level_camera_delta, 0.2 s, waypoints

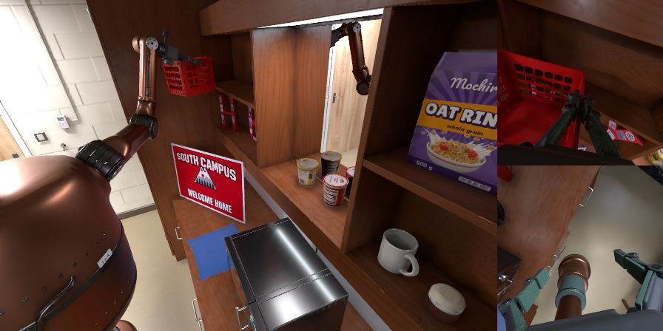R -143 719 -38, 0 100 0, -36 0 -93, 138. L -274 92 1297, 71 37 61, 65 -1 -76, 5. Camera 1885, -3 49 87, 100 7 0

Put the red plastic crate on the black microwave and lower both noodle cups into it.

R500500500 L517500466501501501495
